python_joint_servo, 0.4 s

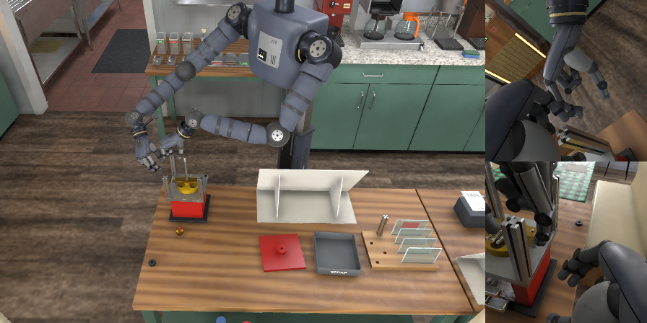R joints 45 22 -45 39 98 -63 -47, 590 -154 952, -34 39 -85, 72 69 2, 41, tips 15 19 124, 24 75 125, 6 75 125, -10 40 66, -21 39 60. L joints 38 3 -53 78 25 -62 6, 559 -90 1019, 5 2 -100, -71 71 -3, 27, tips 15 -18 124, 15 -76 126, 6 -44 74, -10 -41 66, -22 -39 59. Torso joints 928. Base. Camera 1126 972 2000, -51 -56 -65, -75 66 1
right.servo_j([0.789, 0.380, -0.790, 0.674, 1.713, -1.103, -0.820])
right.gripper.move(0.041)
right.move_thumb(0.015, 0.019, 0.124)
right.move_index(0.024, 0.075, 0.125)
right.move_middle(0.006, 0.075, 0.125)
right.move_ring(-0.010, 0.040, 0.066)
right.move_little(-0.021, 0.039, 0.060)
left.servo_j([0.667, 0.049, -0.923, 1.359, 0.430, -1.078, 0.111])
left.gripper.move(0.027)
left.move_thumb(0.015, -0.018, 0.124)
left.move_index(0.015, -0.076, 0.126)
left.move_middle(0.006, -0.044, 0.074)
left.move_ring(-0.010, -0.041, 0.066)
left.move_little(-0.022, -0.039, 0.059)
torso.move(0.928)
base.move(0.000, 0.000, 0.000)

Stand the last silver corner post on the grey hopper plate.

right.servo_j([0.788, 0.380, -0.790, 0.677, 1.713, -1.102, -0.819])
right.move_thumb(0.015, 0.018, 0.124)
left.servo_j([0.675, 0.061, -0.913, 1.432, 0.433, -1.145, 0.131])
left.move_index(0.015, -0.075, 0.125)
left.move_middle(0.006, -0.044, 0.075)
left.move_little(-0.022, -0.039, 0.060)
